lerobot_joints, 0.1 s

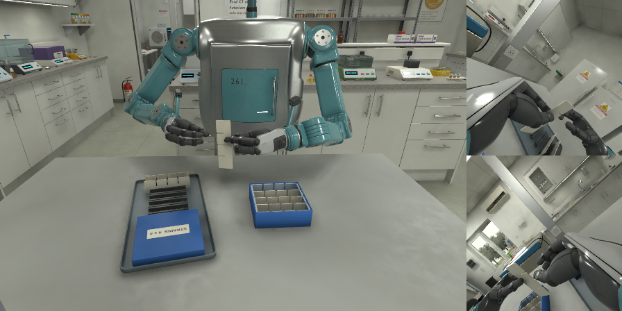R joints 11 43 -31 123 -5 -16 130, 479 -106 179, 34 94 -6, 94 -34 3, 12, tips 15 33 125, 21 60 126, 4 60 126. L joints 29 15 -26 96 84 -44 35, 499 -28 177, -22 -97 -7, -98 22 5, 0, tips 15 -38 125, 17 -50 125, 6 -44 65. Torso joints 336. Base. Camera 1146 47 438, -90 -9 -42, -10 99 0
{"right_j1.pos": 10.9, "right_j2.pos": 42.5, "right_j3.pos": -30.8, "right_j4.pos": 122.8, "right_j5.pos": -5.3, "right_j6.pos": -15.8, "right_j7.pos": 130.5, "right_grip.pos": 13, "right_thumb_x.pos": 14.9, "right_thumb_y.pos": 32.9, "right_thumb_z.pos": 124.7, "right_index_x.pos": 21.2, "right_index_y.pos": 60.0, "right_index_z.pos": 125.7, "right_middle_x.pos": 4.4, "right_middle_y.pos": 60.0, "right_middle_z.pos": 125.9, "left_j1.pos": 28.8, "left_j2.pos": 14.6, "left_j3.pos": -26.2, "left_j4.pos": 95.6, "left_j5.pos": 83.7, "left_j6.pos": -43.9, "left_j7.pos": 34.8, "left_grip.pos": 0, "left_thumb_x.pos": 15.3, "left_thumb_y.pos": -37.8, "left_thumb_z.pos": 124.5, "left_index_x.pos": 17.1, "left_index_y.pos": -50.1, "left_index_z.pos": 125.1, "left_middle_x.pos": 6.2, "left_middle_y.pos": -44.2, "left_middle_z.pos": 65.5, "t1.pos": 336.3, "forward.pos": 0.0, "left.pos": 0.0, "turn_left.pos": 0.0}

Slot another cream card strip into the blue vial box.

{"right_j1.pos": 16.3, "right_j2.pos": 51.9, "right_j3.pos": -36.7, "right_j4.pos": 123.3, "right_j5.pos": -5.7, "right_j6.pos": -16.1, "right_j7.pos": 132.4, "right_grip.pos": 12, "right_thumb_x.pos": 15.0, "right_thumb_y.pos": 34.0, "right_thumb_z.pos": 124.2, "right_index_x.pos": 21.2, "right_index_y.pos": 60.6, "right_index_z.pos": 125.8, "right_middle_x.pos": 4.5, "right_middle_y.pos": 60.3, "right_middle_z.pos": 125.9, "left_j1.pos": 32.3, "left_j2.pos": 16.3, "left_j3.pos": -26.2, "left_j4.pos": 91.9, "left_j5.pos": 88.1, "left_j6.pos": -48.6, "left_j7.pos": 24.3, "left_grip.pos": 0, "left_thumb_x.pos": 16.2, "left_thumb_y.pos": -45.4, "left_thumb_z.pos": 122.1, "left_index_x.pos": 17.7, "left_index_y.pos": -47.7, "left_index_z.pos": 124.3, "left_middle_x.pos": 6.2, "left_middle_y.pos": -43.8, "left_middle_z.pos": 65.7, "t1.pos": 337.0, "forward.pos": -0.1, "left.pos": -0.2, "turn_left.pos": 0.0}
